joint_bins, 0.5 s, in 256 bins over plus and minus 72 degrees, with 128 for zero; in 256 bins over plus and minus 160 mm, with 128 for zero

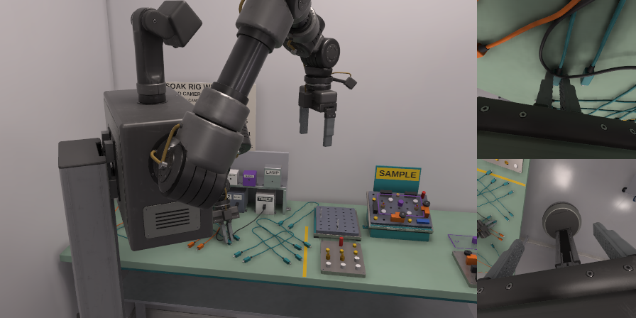R joints 153 -4 -135 101 -28 53 -161, 456 -28 559, 0 0 -100, 0 -100 0, 110. L joints 69 18 136 73 71 -8 86, 383 448 17, 4 -41 -91, 99 10 0, 12. Torso joints 920. Base. Camera -119 -993 883, 33 88 -33, 94 -35 0

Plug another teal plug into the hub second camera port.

128 128 128 128 128 128 128 255 138 113 122 156 131 123 113 0 128 128 128 128
